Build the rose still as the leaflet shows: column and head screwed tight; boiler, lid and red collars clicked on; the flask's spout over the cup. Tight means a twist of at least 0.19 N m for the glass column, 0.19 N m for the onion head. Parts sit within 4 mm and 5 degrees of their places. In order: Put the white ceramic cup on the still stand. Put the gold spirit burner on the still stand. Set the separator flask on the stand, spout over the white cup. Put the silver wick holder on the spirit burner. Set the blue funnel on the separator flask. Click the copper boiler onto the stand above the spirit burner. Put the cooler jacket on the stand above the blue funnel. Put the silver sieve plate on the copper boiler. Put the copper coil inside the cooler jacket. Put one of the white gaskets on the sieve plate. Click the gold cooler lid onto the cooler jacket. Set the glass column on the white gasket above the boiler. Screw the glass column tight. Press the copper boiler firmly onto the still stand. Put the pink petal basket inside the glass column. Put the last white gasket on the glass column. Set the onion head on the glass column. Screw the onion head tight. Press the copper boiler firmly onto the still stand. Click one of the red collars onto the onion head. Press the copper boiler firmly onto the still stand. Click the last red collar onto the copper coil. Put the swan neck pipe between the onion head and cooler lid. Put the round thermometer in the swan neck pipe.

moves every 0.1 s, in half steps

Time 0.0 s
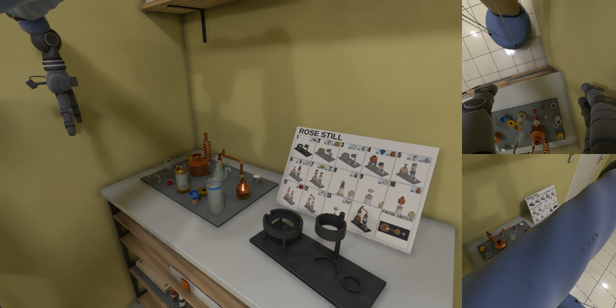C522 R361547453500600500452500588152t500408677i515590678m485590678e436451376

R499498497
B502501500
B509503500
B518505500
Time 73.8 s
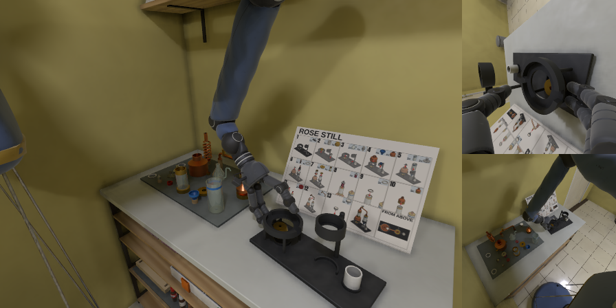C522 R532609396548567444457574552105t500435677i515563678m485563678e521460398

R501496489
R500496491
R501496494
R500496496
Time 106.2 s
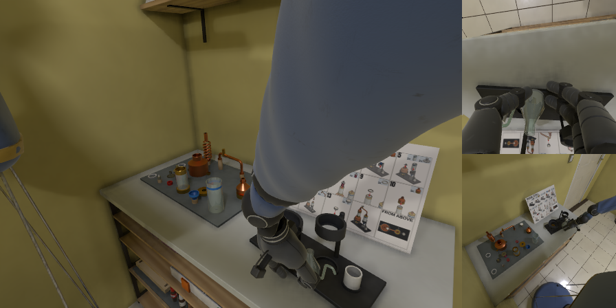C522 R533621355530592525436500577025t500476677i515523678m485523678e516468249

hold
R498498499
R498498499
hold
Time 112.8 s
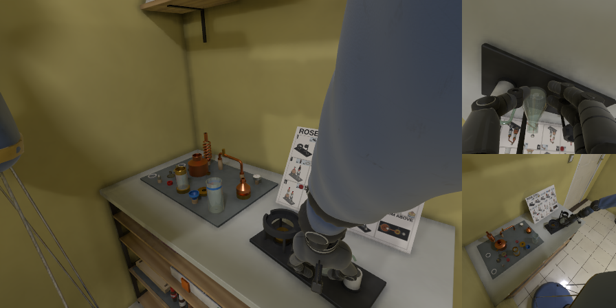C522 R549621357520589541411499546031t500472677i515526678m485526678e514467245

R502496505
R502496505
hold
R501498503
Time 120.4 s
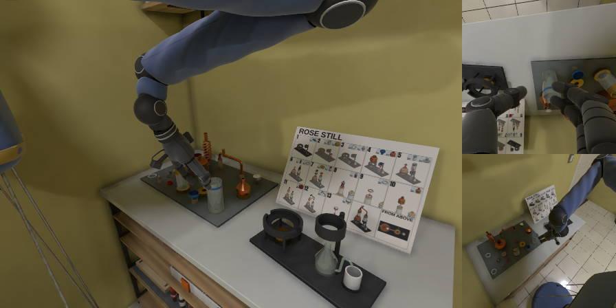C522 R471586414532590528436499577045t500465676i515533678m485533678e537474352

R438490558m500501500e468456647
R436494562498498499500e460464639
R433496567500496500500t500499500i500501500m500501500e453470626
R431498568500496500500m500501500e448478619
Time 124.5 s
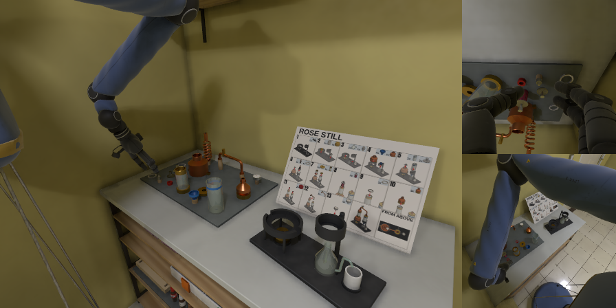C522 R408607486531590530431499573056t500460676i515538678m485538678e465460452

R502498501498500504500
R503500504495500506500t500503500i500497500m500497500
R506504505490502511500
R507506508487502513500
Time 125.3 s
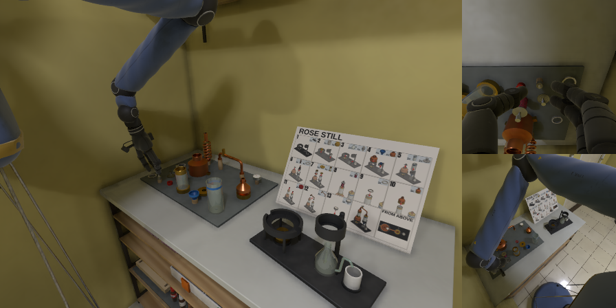C522 R411610489515598514433500574042t500467676i515531678m485532678e480463443

R512512508488502521500t500504500i500496500m500495500
R510512507490502520500t500505500i500495500m500495500
R506512505494502517500t500501500i500499500m500499500
R503510504496500513500t500504499i500496499m500497499
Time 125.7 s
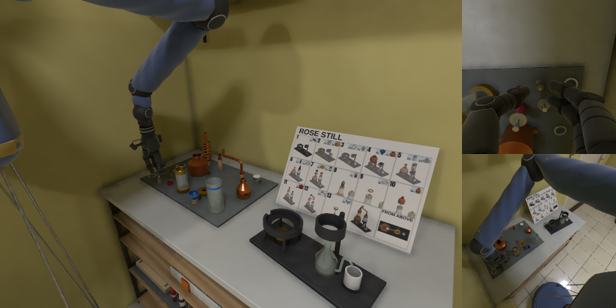C522 R413613490501600506435496576033t500472676i515527678m485527678e487466437

R502508501497500510500t500503500i500497500m500497500
R500504500499502506500t500503499i500497499m500497499
R498500499500502504500t500507498i500494499m500494499
Rt500501500i500499500m500499500
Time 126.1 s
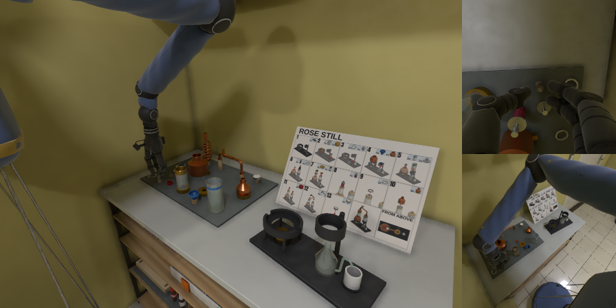C522 R414615490496600505435494576026t500476675i515524677m485524677e490469434

Rt500505499i500496499m500496499
Rt500499501i500500501m500500501
Rt500498501i500501501m500501501
Ri500502501
hold
Rm500501500
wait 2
R497502501
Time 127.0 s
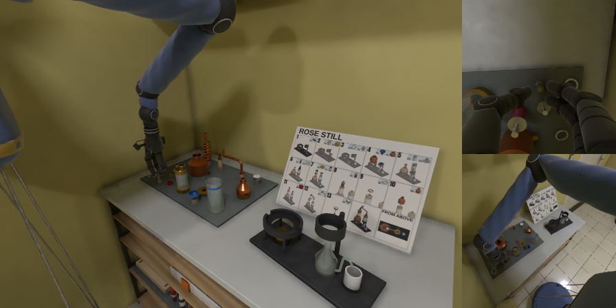C522 R414615490496600505435493576025t500476676i515523678m485523678e491469433

R497506501m500499500
R497512501t500503499i500497499m500497499
R497516501t500501500i500499500m500498500
R497518501t500503499i500497499m500498499
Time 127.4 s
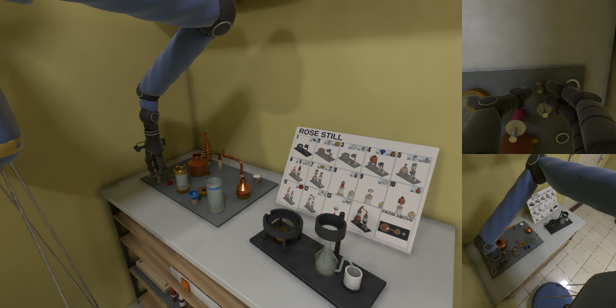C522 R414617490496600505435493576022t500477676i515522678m485522678e490471434

R497516501t500506499i500495499m500495499
R500512500t500499501i500500501m500500501e496506503
R498508499t500498501i500502501m500501501
Ri500503501
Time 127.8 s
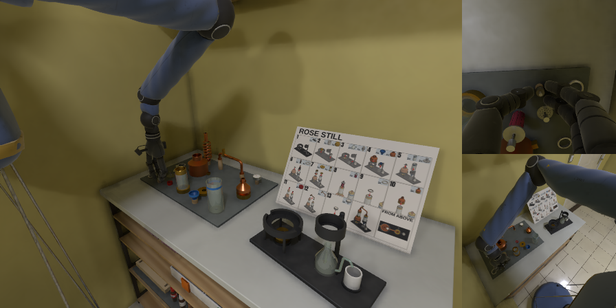C522 R414621490496600505435493576020t500478676i515520678m485520678e489472434

hold
Rm500501500
hold
Rt500504500i500495500m500495500
hold
Rt500505500i500495500m500495500
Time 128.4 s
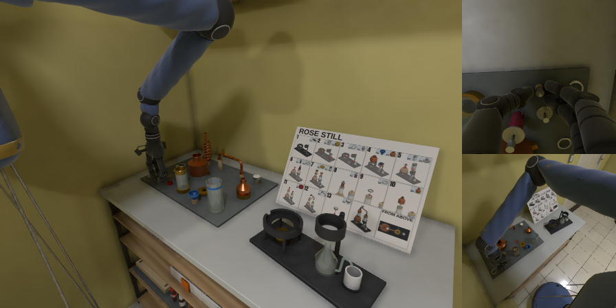C522 R414621491496600505435493576017t500480676i515519678m485518678e489472434

Rt500504500i500494500m500494500
Rt500504500i500495500m500495500
Rt500504500i500494500m500494500
Rt500504500i500494500m500494500
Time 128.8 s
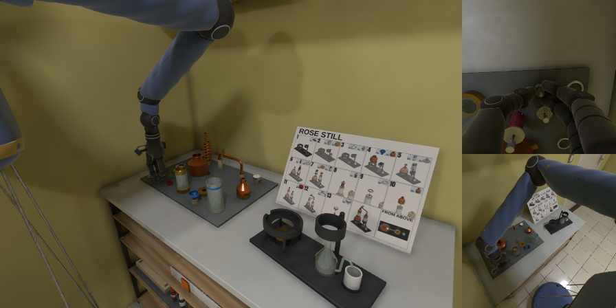C522 R414621491496600505435493576006t500484676i515513678m485513678e489472434

Rt500499500i500494500m500494500
Rt500501499i500499499m500498499
Rt500504498i500497498m500497498
Rt500507497i500497497m500496497
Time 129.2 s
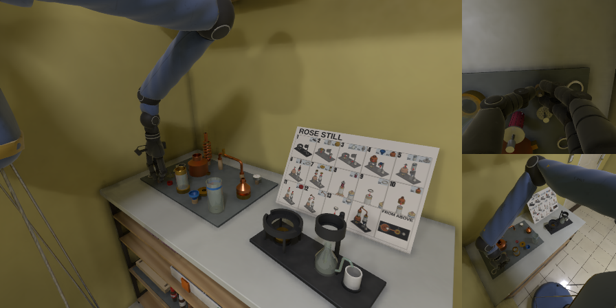C522 R414621491496600505435493576004t500484676i515510678m485510678e489472434

Ri500497498
Rt500506498
Rt500503499i500498499m500499499
Rm500499500
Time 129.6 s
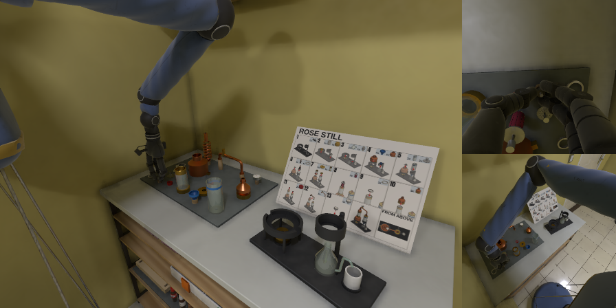C522 R414621490496600505435493576001t500486676i515510677m485509677e489472434

hold
hold
hold
hold
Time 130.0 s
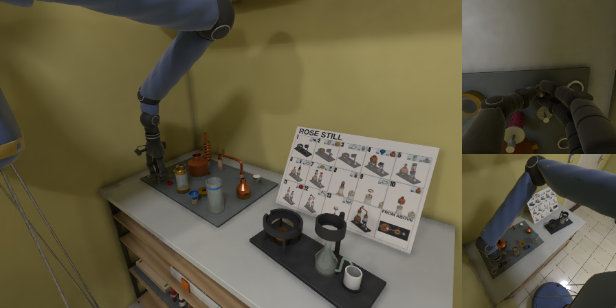C522 R414621491496600505435493576002t500486676i515511678m485509678e489472434

hold
R498496499
R498494499
R498492499
R496492498
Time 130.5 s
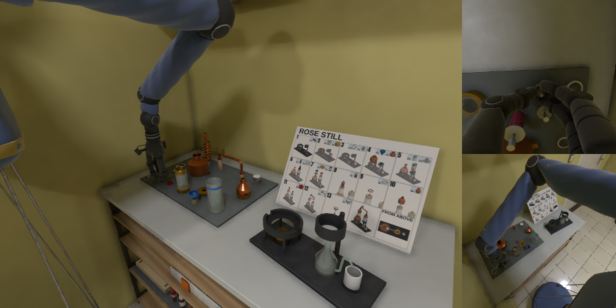C522 R414620490496600505435493576002t500486676i515511678m485509678e489472434

R496492500
R497494501
R497494501
hold
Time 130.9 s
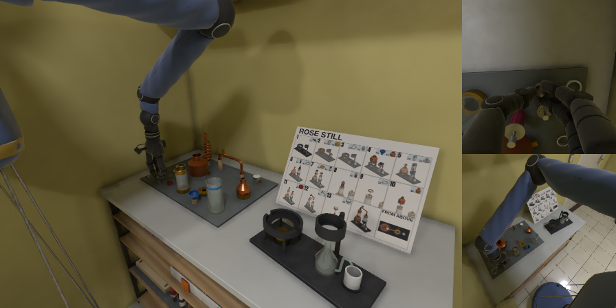C522 R414619491496600505435493576002t500486676i515511678m485509678e490471434

hold
hold
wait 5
R498496499
R498494499
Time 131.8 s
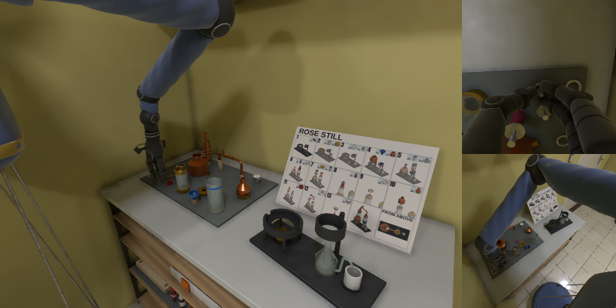C522 R414619490496600505435493576002t500486676i515511678m485509678e490471434

R498490499
R498486499
R498480499
R498474499
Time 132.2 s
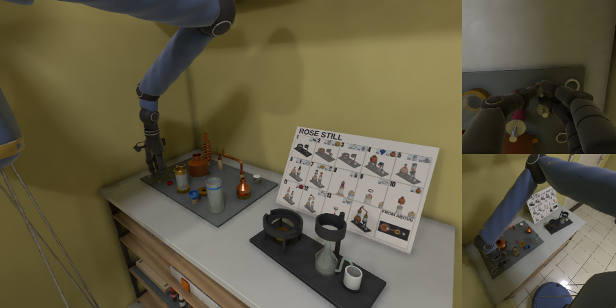C522 R414616490496600505436493576002t500486676i515511678m485509678e490470434

R498466499
R498458499
R499450497e505462498
R500446496
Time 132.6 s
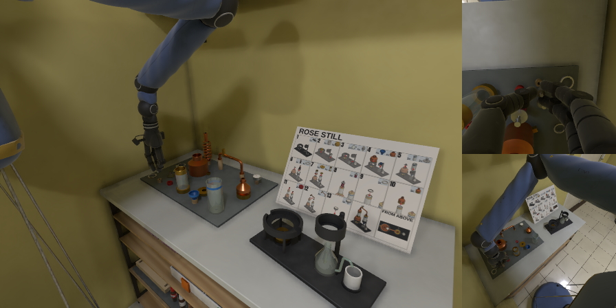C522 R414608490496600505436493576002t500486676i515511678m485509678e492464433

R501440494
R504438491
R515440487
R526450479t500504499i500497499m500498499e526460475
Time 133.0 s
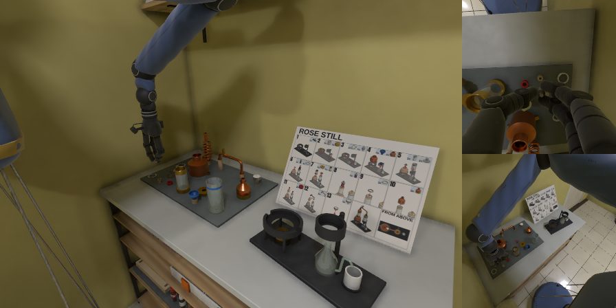C522 R416595488496600506436493576002t500486676i515511678m485509678e496455430

R537460469i500496499e536464464
R550466462i500497499e543470454
R560478451t500503499e551480443
R568478449e554478435
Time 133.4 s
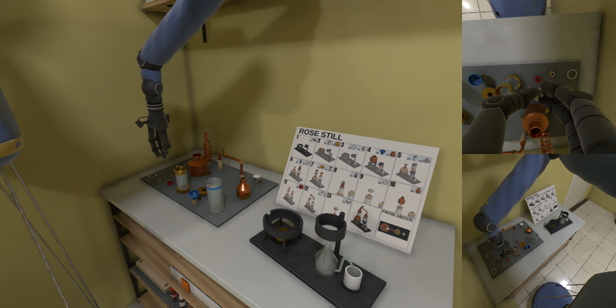C522 R427588480496600506436493576001t500486676i515511678m485509678e505447420

R570486443e554484431
R575486443e555484425
R577490440498500499500e555488420
R578492438e552488418
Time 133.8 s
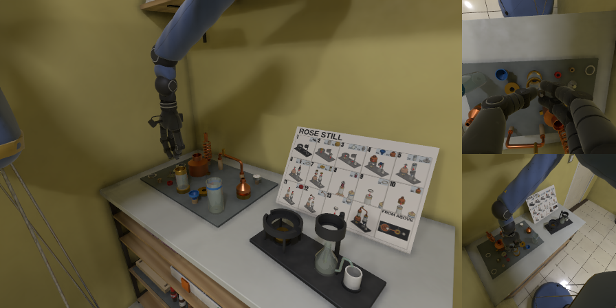C522 R443586468496600505435493576001t500486676i515511678m485509678e517443404

R580496437e549490415
R578496436e546492411
R581496435499502497500e545492409
R578496436e541494409
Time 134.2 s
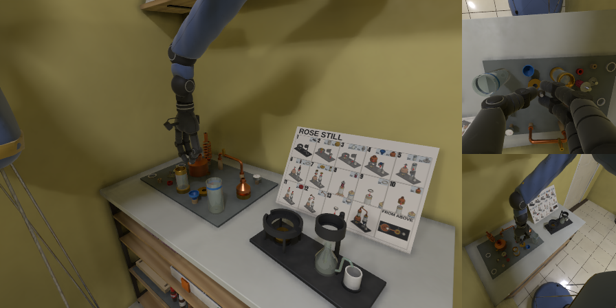C522 R461585454496600505436494576001t500486676i515511678m485509678e527441385

R578498438e541516400
R576500437496500498500e541536391
R578500433e535524393
R578502432e527504400
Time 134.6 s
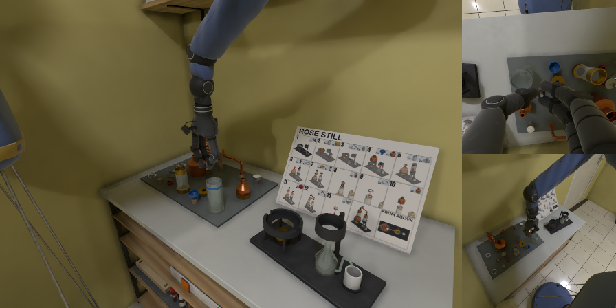C522 R478586440497600504436495577001t500486676i515511678m485509678e535444362

R578500436499502497500e524516393
R578504438e521536385
R577502435e515526393
R577498435e509506400
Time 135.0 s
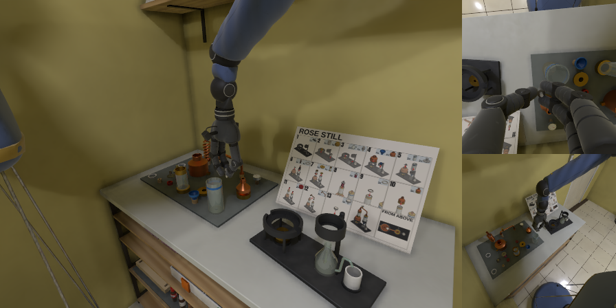C522 R496586426497600504437495577001t500486676i515511678m485509678e539448339

R572502435e504502411
R571508433e501512409
R571506437e498530405
R569514438e495538411
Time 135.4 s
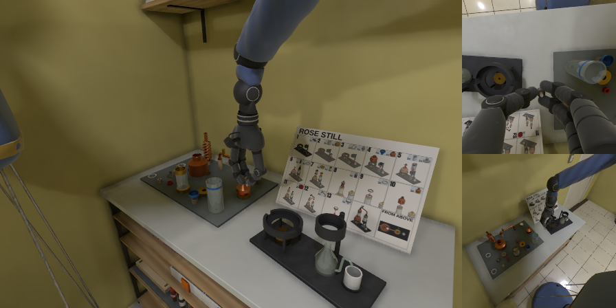C522 R512588412497600504437495577001t500486676i515511678m485509678e540450319

R569516436e493524420
R565516436
R558516442499502497500
R550520449
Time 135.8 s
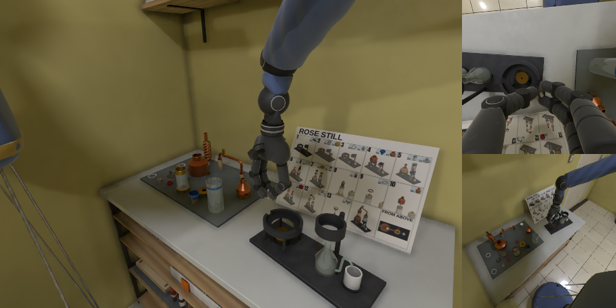C522 R526592399497600504437496577001t500486676i515511678m485509678e538454303

R537524460
R528528471
R516532481
R505534489
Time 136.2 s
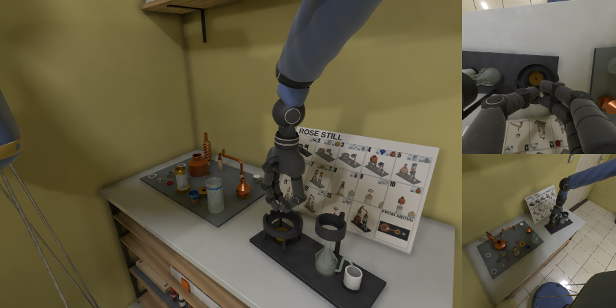C522 R533599392498600503437496578001t500486676i515511678m485509678e537457297

R498536495e499532497
R497534496
R498530495
R499522497
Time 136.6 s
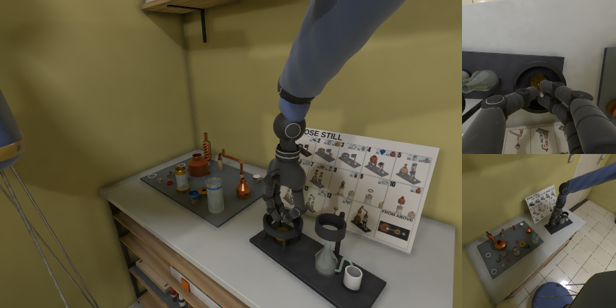C522 R533607391498600503437496578001t500486676i515511678m485509678e537462298

R497518496
R496512498
hold
hold
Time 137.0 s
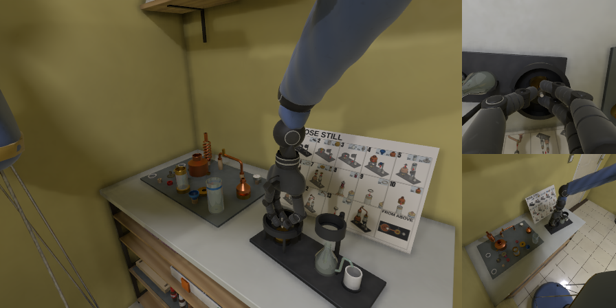C522 R533610391498600503437496578001t500486676i515511678m485509678e537464298

hold
R497498501
hold
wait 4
R498496499
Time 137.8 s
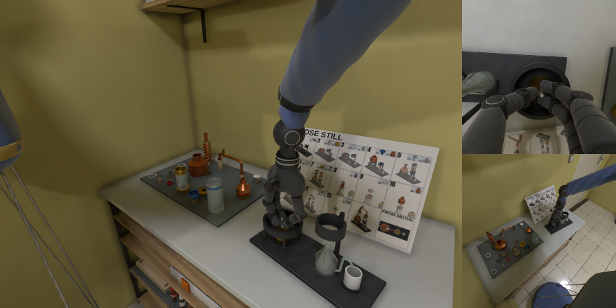C522 R533610391498600503437496578001t500486676i515511678m485509678e537464299

R499498497502500501500
R499500497
R497502496
R498502499
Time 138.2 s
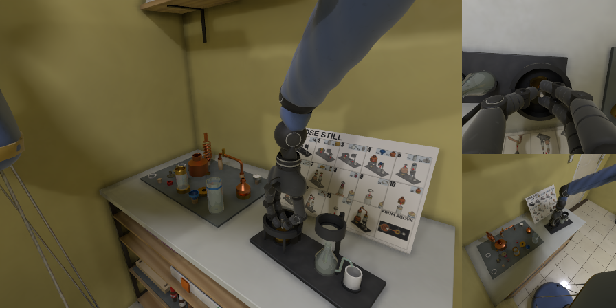C522 R534611390498600504437495578001t500486676i515511678m485509678e537464298

R497504501
R497502501
R498502499
R498502499
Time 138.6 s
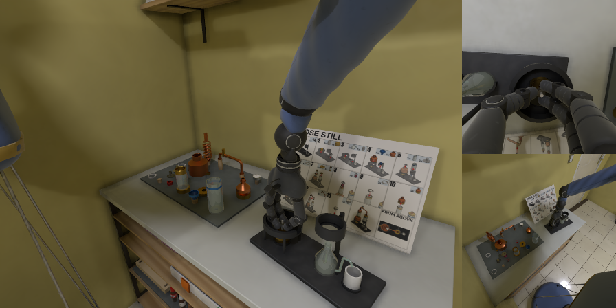C522 R534612391498600504437495578001t500486676i515511678m485509678e537465298

hold
R497500501
R498500499
R498502499
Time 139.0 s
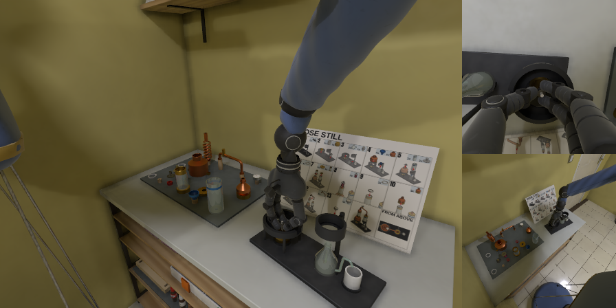C522 R534613391498600504437496578001t500487676i515511678m485509678e537465298

R498496499
hold
hold
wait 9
R496496500t500501500i500498500m500499500
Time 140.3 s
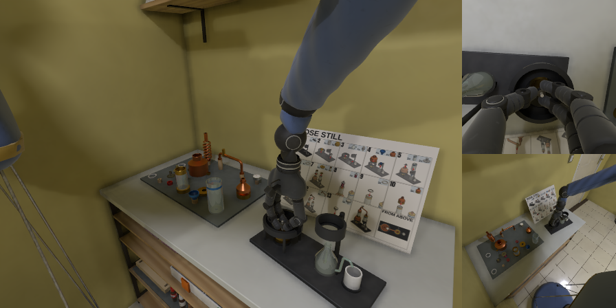C522 R534613391498600504437495578001t500487676i515511678m485510678e537465298

hold
hold
Rm500498499
Rt500502499i500497499
